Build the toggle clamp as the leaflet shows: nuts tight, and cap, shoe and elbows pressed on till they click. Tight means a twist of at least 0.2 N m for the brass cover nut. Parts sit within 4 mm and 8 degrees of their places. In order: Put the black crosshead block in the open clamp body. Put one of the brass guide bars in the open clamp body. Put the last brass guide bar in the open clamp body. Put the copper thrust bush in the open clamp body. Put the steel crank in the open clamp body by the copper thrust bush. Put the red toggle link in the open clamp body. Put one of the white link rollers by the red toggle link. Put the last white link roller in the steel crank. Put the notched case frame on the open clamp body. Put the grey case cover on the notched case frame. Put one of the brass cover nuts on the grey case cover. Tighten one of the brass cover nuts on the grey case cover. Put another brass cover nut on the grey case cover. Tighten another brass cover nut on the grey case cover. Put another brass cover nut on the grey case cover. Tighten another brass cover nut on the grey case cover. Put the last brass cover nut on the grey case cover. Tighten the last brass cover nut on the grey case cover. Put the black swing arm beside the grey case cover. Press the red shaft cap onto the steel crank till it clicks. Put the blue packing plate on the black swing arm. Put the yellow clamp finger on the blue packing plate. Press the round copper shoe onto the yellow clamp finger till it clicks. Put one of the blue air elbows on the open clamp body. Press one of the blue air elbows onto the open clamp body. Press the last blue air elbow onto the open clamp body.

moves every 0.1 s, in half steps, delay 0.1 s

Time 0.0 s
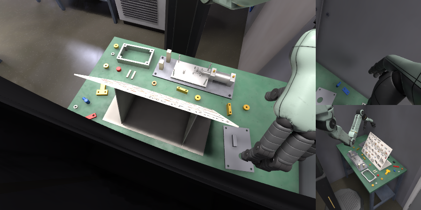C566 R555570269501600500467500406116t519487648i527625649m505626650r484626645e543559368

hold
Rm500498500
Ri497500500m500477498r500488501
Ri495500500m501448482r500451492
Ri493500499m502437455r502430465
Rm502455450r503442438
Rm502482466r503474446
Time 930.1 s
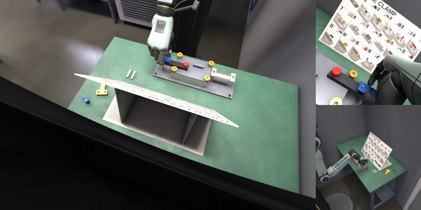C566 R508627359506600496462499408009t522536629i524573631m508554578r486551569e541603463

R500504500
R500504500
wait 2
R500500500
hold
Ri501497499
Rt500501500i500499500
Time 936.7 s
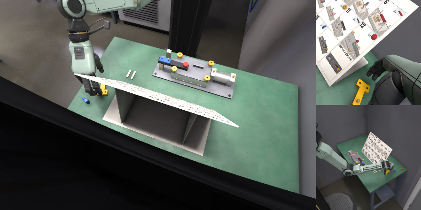C566 R438633337501600497501497400091t519501649i530610650m508610650r487548580e497588423

R502518494502500501500t500499500i501500500m500499500
R501516496t500505500i500498500m500497500r500500499
R500514497t500499500i500499500m500499500r500501500
R501512498t500502500r500500501
Rt500505500i500496500m500496499r500500499
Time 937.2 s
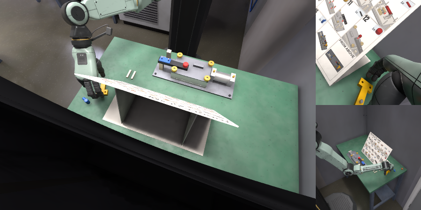C566 R438638336501600498501498400086t519503649i531608650m508608650r486549579e497588422

R500502500t500499500i500499500m501500500r500499500
Rt500499500m501500500r501500500
R500500500t500499499i500502500m500502500r500500501
hold
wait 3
R501504498
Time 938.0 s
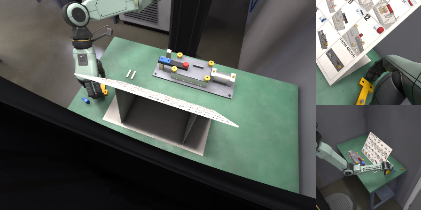C566 R439639336501600498501498400084t519505648i531607650m508608649r487548580e498588422

R501506498
R501508498
R501508498
R500508500
R500506500
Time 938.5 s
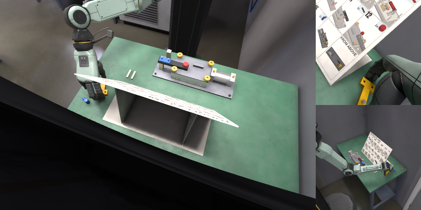C566 R439641335501600498501498400084t519505648i531607650m508608649r487548580e498588422

R500504500
hold
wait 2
Rt500506500i500497500m500496500
Rt500507500i500495500m500495500
Rt500507500i500495500m500495500
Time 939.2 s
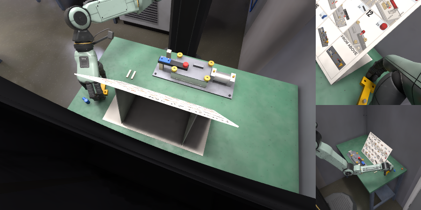C566 R439641335501600498501498400082t520506648i531607650m508607649r487548580e498588422

Rt500506500i500495500m500495500
Rt500500501i500495500m500495500
Rt500501500i500499500m500500501
Rt500510500i500497500m500497500r500500498
Rt501519499i499494500m500494499r500500496
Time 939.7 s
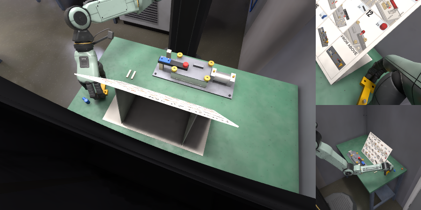C566 R439641335501600498501498400072t519510649i531601650m508601650r487548580e498588422

Rt501523498i499491500m500490498
Ri499490500r500500496
Ri499489499m500489498r500500497
Rr500500497
Rr500501497
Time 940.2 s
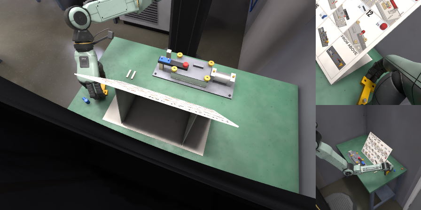C566 R439641335501600498501498400069t519513649i530601650m508601650r487548574e498588422

hold
Rt501522497r500501497
hold
Rr500501497
hold
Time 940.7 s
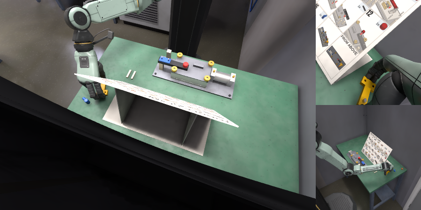C566 R439641335501600498501498400069t519513649i530601650m508601650r487550570e498588422

hold
Rr500502499
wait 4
R500498500
R500494500
R500490500
R499486502
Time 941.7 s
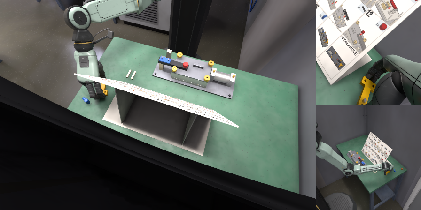C566 R439641335501600498501498400069t519513649i530601650m508601650r486552567e498588422

R501480506
R502476507
R501476508
R500478510
R500482507
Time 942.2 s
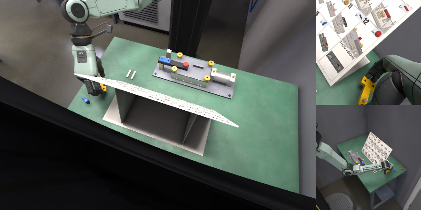C566 R439636337500600498501498400069t519513649i530601650m508601650r486552567e498588423

R501488506
hold
hold
hold
R505492506498502499500
R511486518
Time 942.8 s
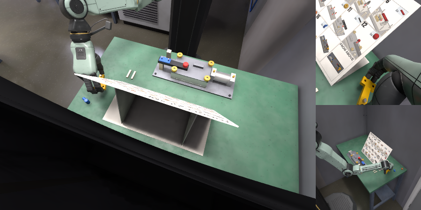C566 R439634338501600498501498400069t519513649i530601650m508601650r486552567e498589424

R520478533500506500500
R528472543500508500500
R532468551500510500500
R534466558501510498500
R537466557501510498500
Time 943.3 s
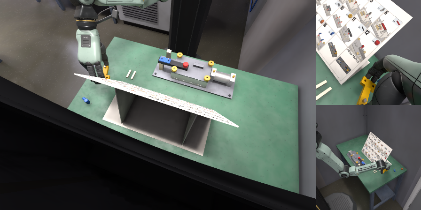C566 R445627347500600497494497400069t519513649i530601650m508601650r486552567e505594431

R542468551501510498500
R550474540501510498500
R558480529503510500500
R567488520503510500500
R573492512501510498500
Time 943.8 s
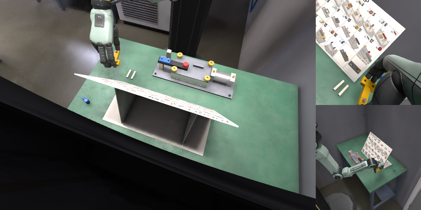C566 R458619360500600497484497401069t519513649i530601650m508601650r486552567e517600440

R576492509501510498500
R576492509500510500500
R576494509500510500500
R576494509501508498500
R577492507501508498500
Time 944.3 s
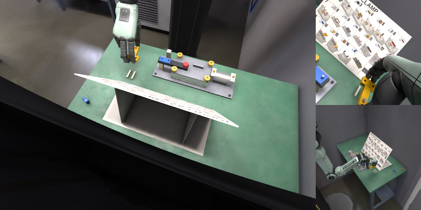C566 R479618363499600497474497403069t519513649i530601650m508601650r486552567e532603450

R577492507500510500500
R571494508500510500500
R563496509500506500500
R551498505501504498500
R540502503
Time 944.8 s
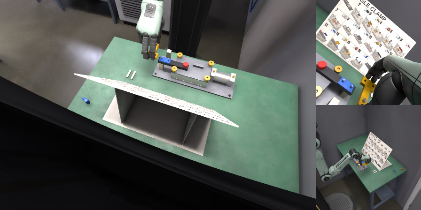C566 R499616365498600498466497406069t519513649i530601650m508601650r486552567e540603460

R533504500
R530504500
R527504500
R524504501498500499500
R517502500
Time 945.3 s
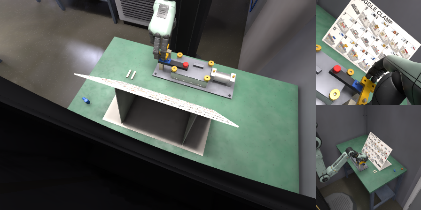C566 R508617365499600498465498406069t519513649i530601650m508601650r486552567e541603465

R512500501
hold
hold
hold
R500502500t502521498i500490500m499490499
R501506498
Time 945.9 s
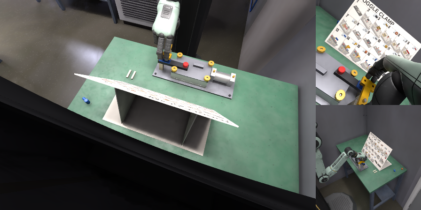C566 R511618365500600498465498406069t519513649i530601650m508601650r486552567e542603467

R500506500
R500506500
hold
hold
hold
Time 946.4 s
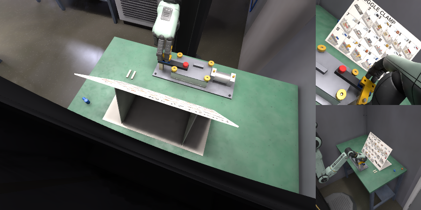C566 R511619365500600498465498406069t520514649i531601650m508601650r486552567e542603467

hold
R497500500
hold
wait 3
R502502501
hold
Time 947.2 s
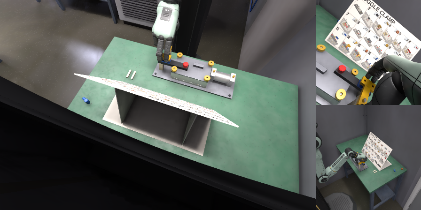C566 R511620365500600498465498406069t520514649i531601650m508601650r486552567e542603467

R500502500
R500502500
R500502500
hold
R500500500
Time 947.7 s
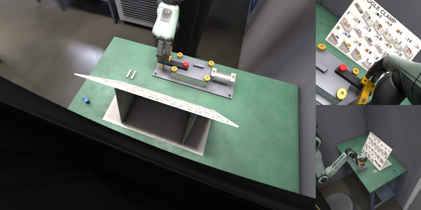C566 R511621365500600498465498406069t520514649i531601650m508601650r486552567e542603468

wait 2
R500500500
R500502500
R500504500
R500504500
R500504500
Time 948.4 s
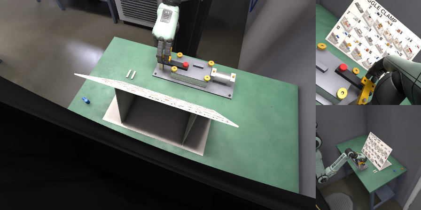C566 R511621365500600498465498406069t520514649i531601650m508601650r486552567e543603468

R500504500
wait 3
R500502500t500511500i500495500m500495500
Rt500501500i500500501m500499500
Rt500499500i500501500m500501500
hold
Ri500501500m500501500
Rt500499500i500501500m500501500
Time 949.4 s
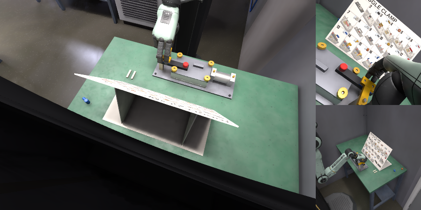C566 R511622365500600497465498406073t520511649i531603650m508603650r486552567e543603469

Rt500495500i500505500m500505500r500500501
Rt500491500i500506500m500506500r500498505
Rt500494500i500504500m500504500r500499506
Rm500501500r500499506
Ri500499500r500499506
R500498500t500501500r500498505
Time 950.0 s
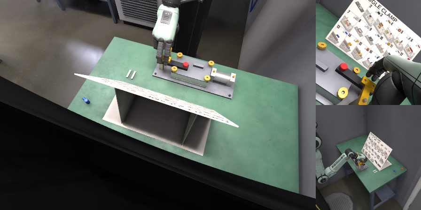C566 R511622365500600498465498406086t520504649i531609650m508608650r487551573e543603469

Rr500498504
hold
hold
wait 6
R500496500t500499500i500501500
R500490500
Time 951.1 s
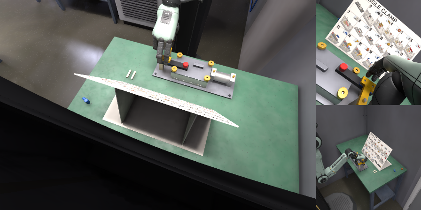C566 R511622365500600498465498406085t520505649i531608650m508608650r487548579e543603469

R500484500
R500478500
R497474500500498500500
R491472498t500497500i500502500m500503500
R471478496t500494500i500506500m500506500
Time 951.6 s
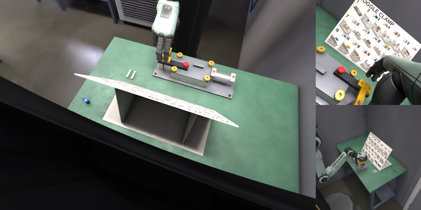C566 R510617365500600497466497406086t520504649i531609650m508608650r487548579e542603466

R448484493500498500500t500493500i500507500m500507500
R426490492502496501500
R410492490502496501500i500501499
R404496488500494500500
R404498488500494500500
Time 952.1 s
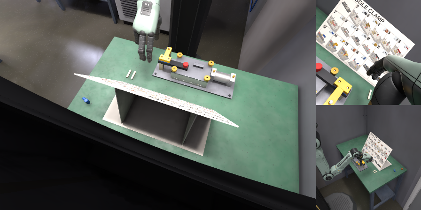C566 R492613363500600498469498405100t520496649i531615650m508616650r487548579e537603455

R404498488500496500500
R403496490499496502500
R401496489500496503500
R402498487500496503500
R404496485499496502500
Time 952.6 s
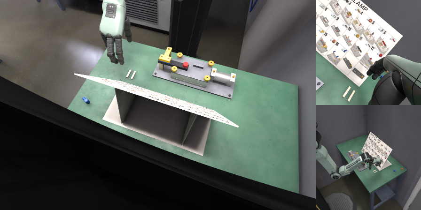C566 R465612360500600498474498403101t520496649i531615650m508616650r487548579e522601442

R409494482500496500500t500499500i500502500m500502499
R417494471500496500500t500495500i500505501m500505500
R427496458499496502500t500492499i499505501m500508500
R437496448t500493499i499504500m500508500
R443494440500498503500i500505499
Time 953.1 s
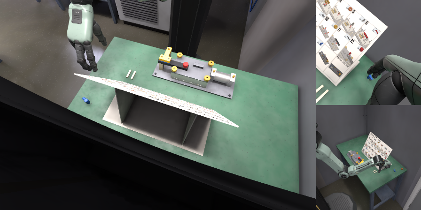C566 R443612353501600498478498402111t519491649i531621650m508621650r487548579e504594431

R445496434500496503500
R444496431499496502500
R445496434499496502500
R448496436
R450496440498498503500
